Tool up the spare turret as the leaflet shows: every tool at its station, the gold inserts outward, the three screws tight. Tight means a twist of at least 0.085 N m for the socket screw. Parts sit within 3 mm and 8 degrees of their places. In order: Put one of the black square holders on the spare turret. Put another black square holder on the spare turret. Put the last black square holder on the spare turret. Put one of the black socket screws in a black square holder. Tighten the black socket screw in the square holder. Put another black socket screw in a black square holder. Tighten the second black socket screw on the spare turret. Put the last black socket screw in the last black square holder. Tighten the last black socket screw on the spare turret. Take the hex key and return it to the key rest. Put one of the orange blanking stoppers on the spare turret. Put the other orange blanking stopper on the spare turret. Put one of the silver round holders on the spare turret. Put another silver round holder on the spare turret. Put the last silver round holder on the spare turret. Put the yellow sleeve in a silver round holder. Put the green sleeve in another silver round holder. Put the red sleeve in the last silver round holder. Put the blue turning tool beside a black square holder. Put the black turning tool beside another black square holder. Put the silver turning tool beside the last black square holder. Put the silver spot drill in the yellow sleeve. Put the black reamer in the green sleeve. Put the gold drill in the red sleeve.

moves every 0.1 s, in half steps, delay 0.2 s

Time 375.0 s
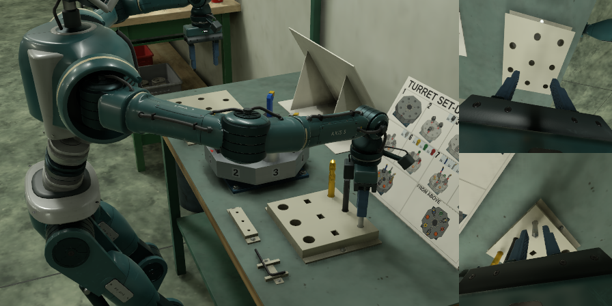C528 R567685515499600500482500402028e503617479 L474651673500600500406500467061e403609696

hold
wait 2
R500500500500500500471
hold
hold
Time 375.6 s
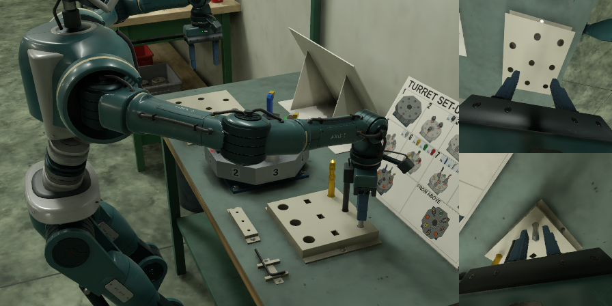C528 R567687515500600500482500402028e503618479 L474651673500600500406500467061e403609696

hold
hold
hold
hold
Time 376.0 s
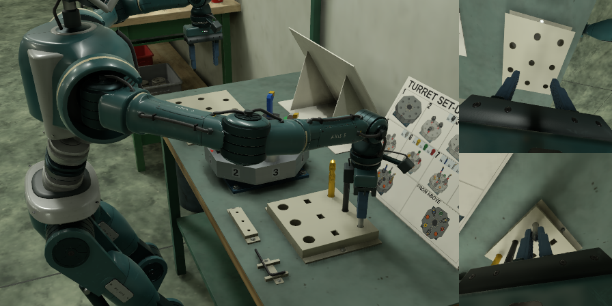C528 R567687515500600500482500402011e503618479 L474651673500600500406500467061e403609696

hold
R500486500
R500468500
R500448500
R497434503
R484416518500498500500
